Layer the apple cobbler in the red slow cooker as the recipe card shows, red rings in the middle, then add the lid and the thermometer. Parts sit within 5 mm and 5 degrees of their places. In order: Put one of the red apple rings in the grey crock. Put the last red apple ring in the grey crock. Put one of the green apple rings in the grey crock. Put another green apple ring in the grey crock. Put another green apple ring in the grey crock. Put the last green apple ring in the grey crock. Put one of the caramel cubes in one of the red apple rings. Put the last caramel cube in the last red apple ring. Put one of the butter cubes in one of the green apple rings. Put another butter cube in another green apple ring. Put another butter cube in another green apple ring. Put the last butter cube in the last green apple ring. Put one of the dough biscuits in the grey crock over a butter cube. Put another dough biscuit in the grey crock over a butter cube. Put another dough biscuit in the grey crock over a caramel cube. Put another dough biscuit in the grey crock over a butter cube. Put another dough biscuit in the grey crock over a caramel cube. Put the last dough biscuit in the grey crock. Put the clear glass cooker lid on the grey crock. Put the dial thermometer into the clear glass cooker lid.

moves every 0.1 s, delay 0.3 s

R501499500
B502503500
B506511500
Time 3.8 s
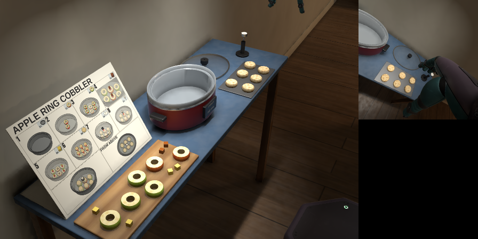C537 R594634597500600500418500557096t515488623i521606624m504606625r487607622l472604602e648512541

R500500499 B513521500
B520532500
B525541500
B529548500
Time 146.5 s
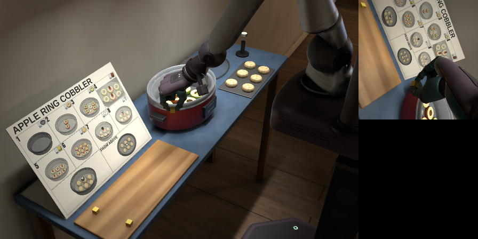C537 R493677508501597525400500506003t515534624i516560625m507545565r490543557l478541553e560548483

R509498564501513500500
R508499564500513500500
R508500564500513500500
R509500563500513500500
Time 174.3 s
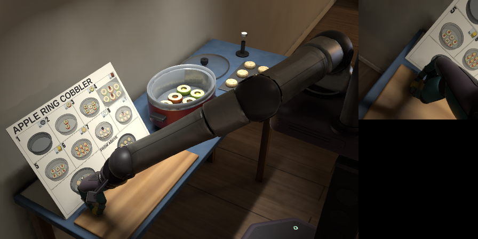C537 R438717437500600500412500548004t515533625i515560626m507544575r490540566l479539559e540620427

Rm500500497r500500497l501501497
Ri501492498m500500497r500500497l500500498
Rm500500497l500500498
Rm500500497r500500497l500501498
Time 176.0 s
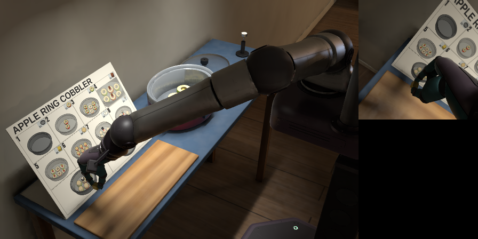C537 R442692443500600500412500548003t515533625i516559626m507544564r490542558l478541552e547596428

R529479555500501500500
R531483555500501500500
R532486556
R532490558500502500500
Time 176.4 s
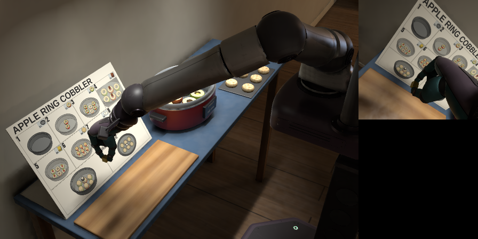C537 R449681458500600500413500549003t515533625i516559626m507544564r490542558l478541552e550581434

R533492559
R533494558
R534495558501501499500
R535495558501501499500
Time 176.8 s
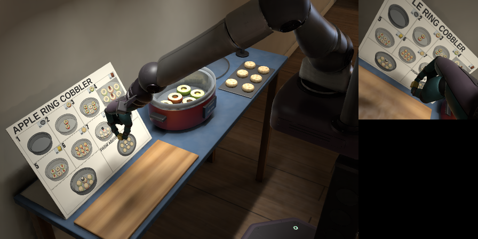C537 R458677475500600500413500550003t515533625i516559626m507544564r490542558l478541552e551570444

R535495559
R536495559500501500500
R536496559500501500500
R536497558
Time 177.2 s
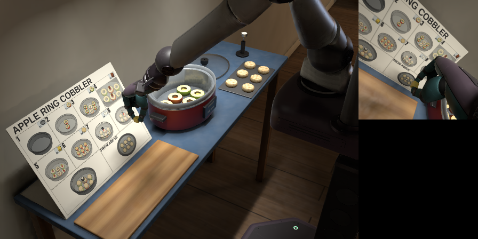C537 R469675493500600500414500551003t515533625i516559626m507544564r490542558l478541552e551561457

R535498557500501500500
R533500556
R532503555500501500500
R531506556
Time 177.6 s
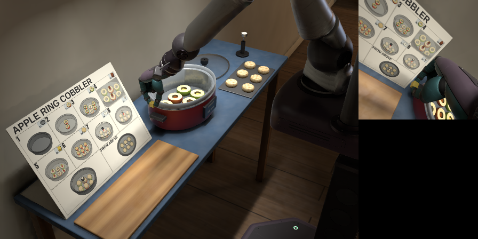C537 R479675512500600500415500552003t515533625i516559626m507544564r490542558l478541552e553553475

R530509557500501500500
R529514557
R527521554500501501500
R521534540
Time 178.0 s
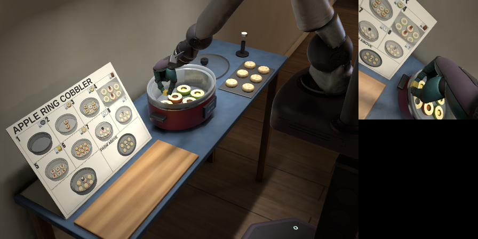C537 R489676529501600500415500553003t515533625i516559626m507544564r490542558l478541552e555550494

R515546525
R509553512
R505554505e466538528
R504547503
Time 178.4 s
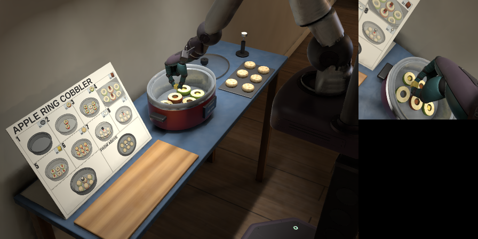C537 R497683545500600500415500553003t515533625i516559626m507544564r490542558l478541552e553554512

R503538502
R502524501
hold
hold
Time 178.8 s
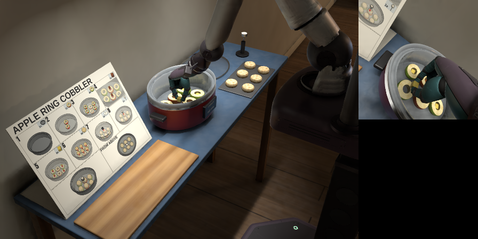C537 R498700547500600500415500553003t515533625i516559626m507544564r490542558l478541552e543565520

hold
hold
hold
R501500500
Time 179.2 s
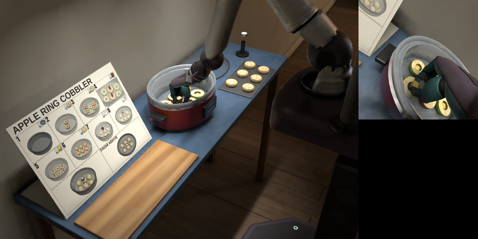C537 R498704547500600500415500553003t515533625i516559626m507544564r490542558l478541552e541568521

R502501500
R502502499
R502503499
R501503499
R501503499
R501502499
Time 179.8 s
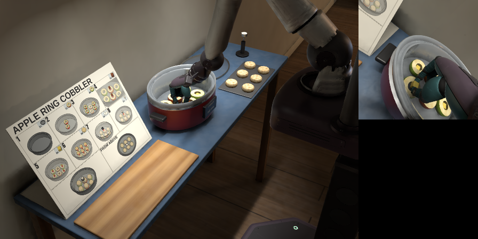C537 R498705547500600500416500553003t515533625i516559626m507544564r490542558l478541552e540568521

R502502499
R502502499
R502502500
R501499500
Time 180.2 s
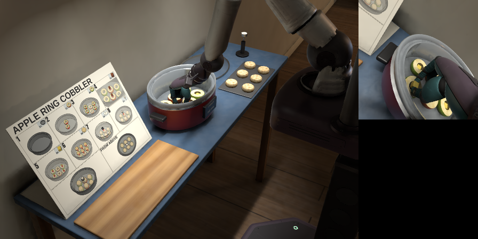C537 R498706546500600500416500553003t515533625i516559626m507544564r490542558l478541552e540569521

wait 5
Rt501505498i501494498
Rt500501500i500498500
Rt500499500i500501500
Rt500497500i500504500
Rt500495500i499507500m500500501
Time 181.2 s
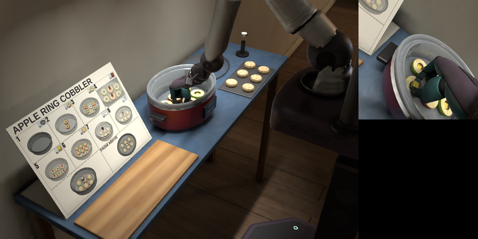C537 R498706546500600500416500553003t515533624i516559626m507544564r490542558l478541552e540569521

Rt500492499i499509499m500501503r500498503l500500502
Rt500496500i499506500m500499504r500497504l500500503
Ri500502500m500497505r500499506l500498505
Rm500498505l500499503
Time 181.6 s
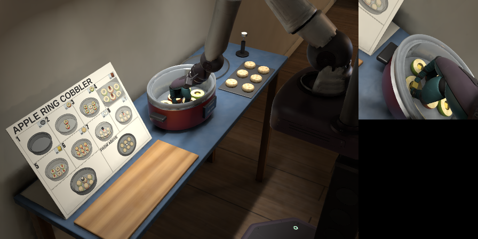C537 R498706546500600500416500553010t515529625i515564626m507544565r490542558l478541552e540569521

Rr500501503
Rr500500502l500500502
Rm499500502r500500502
Rm499501502l501499502
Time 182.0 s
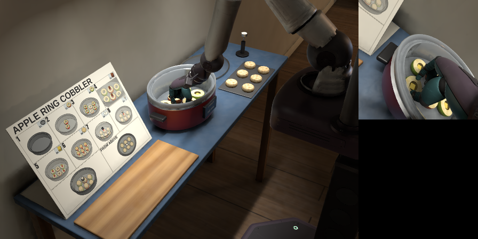C537 R498706546500600500416500553014t515526625i515568626m507542571r490540564l478540557e540569521

hold
Rm500501501
R501497500m500501501
R501488500
R502476501
R503462502500499500500
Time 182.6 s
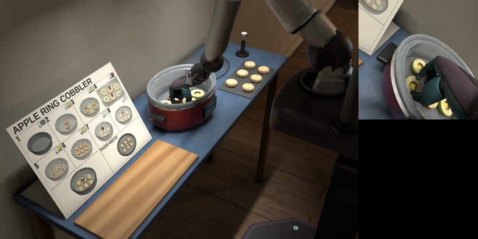C537 R498706546500600500416500553015t515526625i515568626m506543573r490540566l479539559e540569521

R504451504501497500500
R506443507501495499500
R510441512502493499500
R516444520503489498500
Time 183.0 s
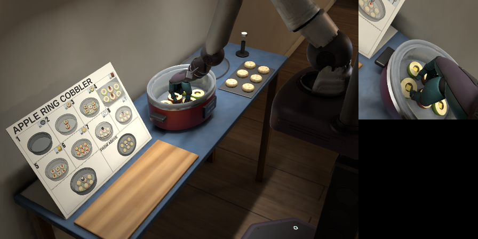C537 R498696547500600500415500553015t515526625i515568626m506544574r490540566l479539559e547561518

R523452526504486498500
R529465532505484497500
R532476535506484497500
R533485536506483498500
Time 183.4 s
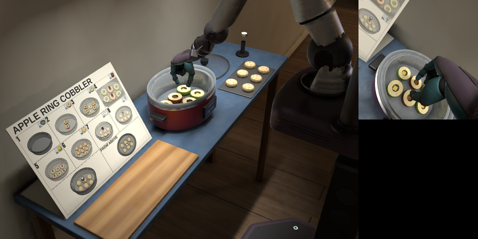C537 R502679552501600503410500544015t515526625i515568626m506544574r490540566l479539559e565550520

R534490537506483499500
R536493538506483499500
R539496541507482499500
R541497544507481500500
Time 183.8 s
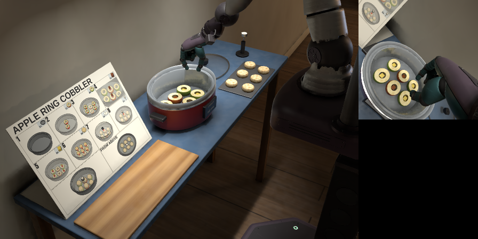C537 R512673562503599510404501527015t515526625i515568626m506544574r490540566l479539559e585550533

R542499547508480500500
R543501548508480501500
R544503548508480501500
R544507546508481501500e585580523
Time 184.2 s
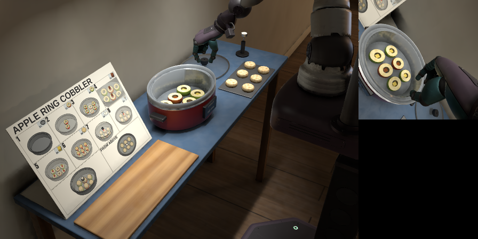C537 R524673575502598518400501507015t515526625i515568626m506544574r490540566l479539559e612561549

R543512546507481502500e574583516
R542518545506481502500e560582511
R538527543505482502500e544578508
R534536539504483501500e529573507
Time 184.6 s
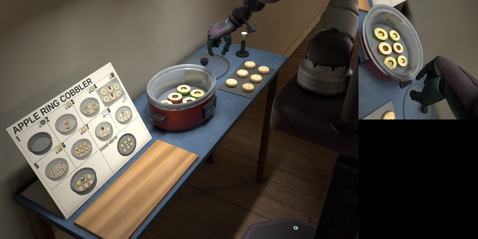C537 R537675591496597526401500485015t515526625i515568626m506544574r490540566l479539559e639584557

R527546532503486500500e516566508
R521552525502489500500
R514555517501492500500
R510554510500495500500
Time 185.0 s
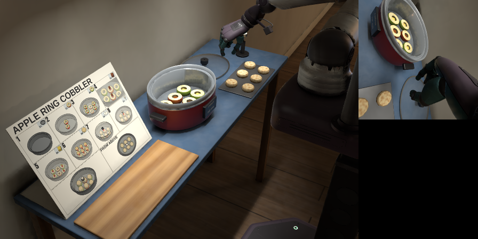C537 R548685604490595529405500467015t515526625i515568626m506544574r490540566l479539559e651607560

R506546505500497500500
R504537501
R502523499
hold
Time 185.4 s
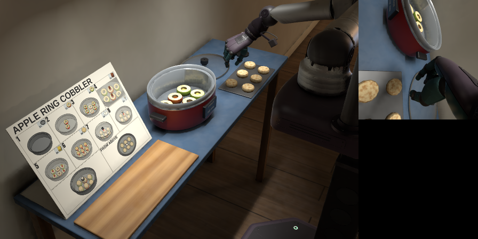C537 R552701609487595528408499461015t515526625i515568626m506544574r490540566l479539559e651622562

hold
hold
hold
hold
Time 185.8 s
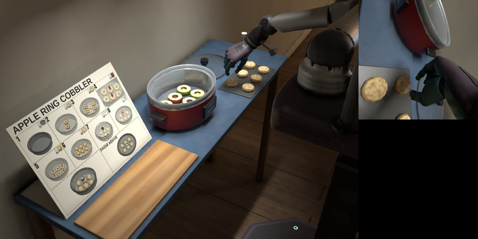C537 R552707609487595528408499460015t515526625i515568626m506544574r490540566l479539559e651626562

hold
R499499498
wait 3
R499502498t501496500i500504500
R499506498t501484500i500516500
R500511498t500483500i500517500
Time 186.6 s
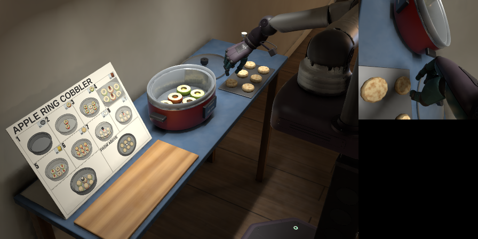C537 R552707609487595528408500460015t515526625i515568626m506544574r490540566l479539559e651625562

R500514499i500512499
R500516499
R499517498
R499517498e497515501
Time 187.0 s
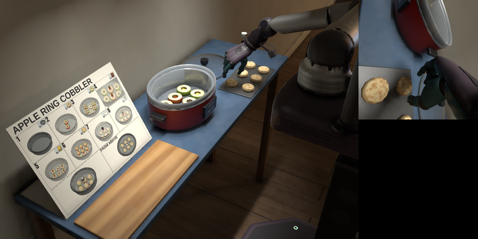C537 R552710608487595528408500460039t515510625i515584626m506544574r490540566l479539559e650627563

R499516498
R500514499
R500511499
hold
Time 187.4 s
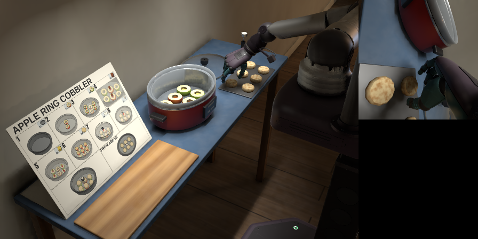C537 R551715608487595528408499460041t515508625i515585625m506544574r490540566l479539559e649631563

hold
hold
hold
Rt500505500i500494500
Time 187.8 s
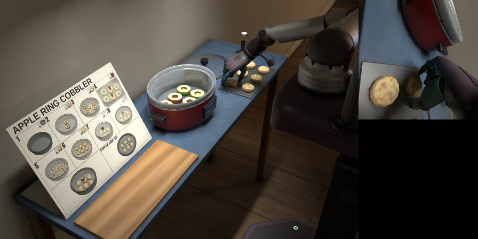C537 R551718608487595528408499460041t515508625i515585625m506544574r490540566l479539559e649633563

hold
Ri500495500
Rt500503500i500495500
Rt500503500i500495500
Ri500495500
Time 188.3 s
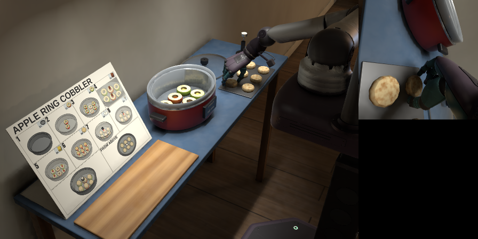C537 R551718608487595528408500460034t515512625i515580625m506544574r490540566l479539559e649633563

Rt501499500i499500500
Rt500504500i500496500m500500499r500500499
Rt501509499i501492499m500500497r500500497l500500497
hold
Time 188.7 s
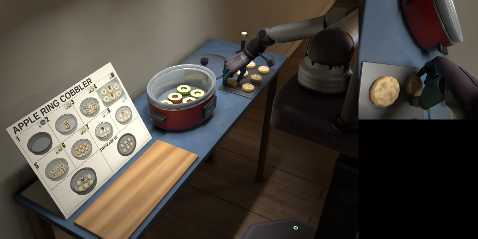C537 R551718608487595528408500460032t515513625i515576625m506544574r490540566l479539559e649633563

Rt501510499i501490499m500500497r500500497l501500497
Rm500500497r500500497l501501498
Rm500500497r500500497l501501498
Rm500500497r500500497l500500498
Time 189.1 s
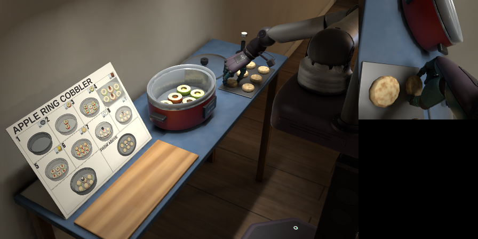C537 R551718608487595528408500460029t515515625i515575625m506544571r490540563l479539557e649633563

Rm500500497r500500497l500500498
hold
Rm500500497r499501498l500501498
R500498499
R500488500
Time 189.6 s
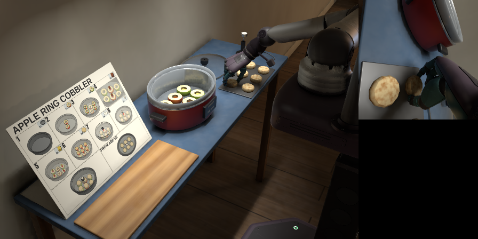C537 R551718608487595528408499460029t515515625i515575626m506544566r491540559l479540553e649633563

R499476500m500501498r500501499l500501499
R498462500
R497452500
R495446498r500501499e503467498
R494443495500501499500e502464497
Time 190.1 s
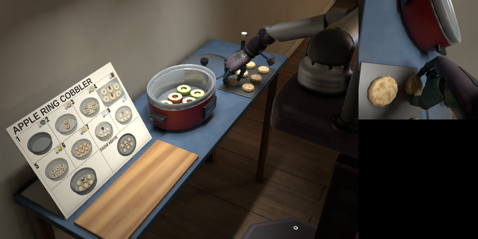C537 R551714608487595528408500460030t515515625i515575626m506544563r490541557l479541552e650629563

R491441491
R489439488500502500500
R482440485500503500500
R475444483500503500500
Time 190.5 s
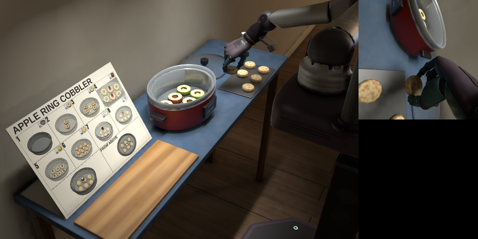C537 R550698608488595528408500461030t515515625i515575626m506545563r490542556l478542551e650618562

R466452479500504500500
R458461476500504500500
R452470473500505500500e467462506
R449478471500505500500
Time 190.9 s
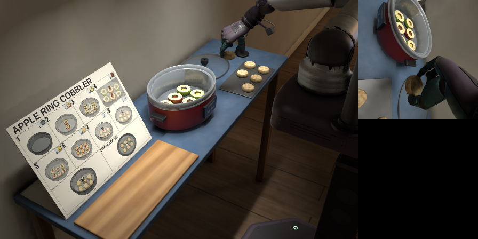C537 R544680604489595529407500463030t515515625i515575626m506545563r490542556l478542551e648604561

R447486471500505500500
R446492471500505501500
R445497470500505501500
R445502469500505501500
